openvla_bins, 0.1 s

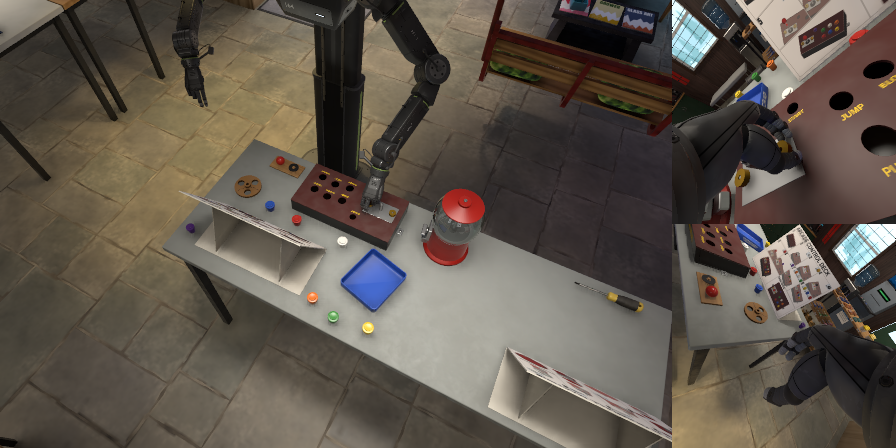R -490 -466 1572, 0 54 84, 21 83 -52, 50, tips 13 8 104, 20 71 106, 5 71 105, -8 34 56, -18 33 50. L 111 -74 1487, -2 54 84, 38 -78 50, 23, tips 18 -23 104, 20 -56 105, 6 -60 106, -8 -33 49, -18 -33 45. Base. Camera 2090, 0 -54 -84

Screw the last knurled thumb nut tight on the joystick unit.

128 128 128 128 128 128 159 128 128 128 128 128 128 128 128 128 128 128 128 128 128 128 128 128 128 128 107 96 83 127 129 128 128 128 128 128 128 128 128 128 129 128 128 129 128 128 128
